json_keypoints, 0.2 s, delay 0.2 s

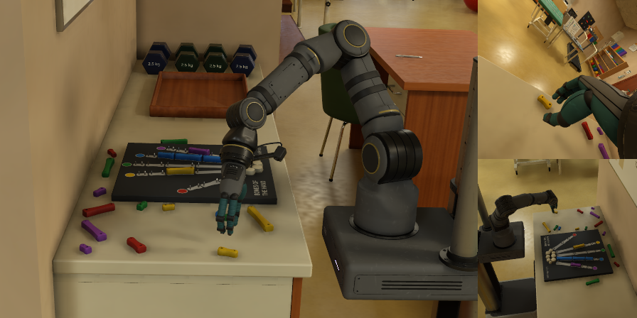R 399 168 51, 3 6 -100, 32 94 7, 31, tips 12 17 105, 18 61 106, 3 62 105. Base. Camera 466 1422 658, -6 -93 -35, -100 5 4
{"arm": {"points": [395.9, 159.8, 170.2, 390.8, 143.3, 48.7, 407.5, 191.9, 52.3], "thumb": [12.4, 17.3, 104.7], "index": [17.7, 61.1, 105.5], "middle": [3.3, 61.7, 105.0]}, "base": [0.0, 0.0, 0.000]}

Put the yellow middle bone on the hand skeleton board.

{"arm": {"points": [393.7, 175.3, 166.4, 388.5, 158.7, 44.9, 404.8, 207.4, 48.4], "thumb": [12.5, 17.7, 104.7], "index": [17.6, 60.7, 105.5], "middle": [3.3, 61.3, 105.0]}, "base": [0.3, 0.2, 0.000]}
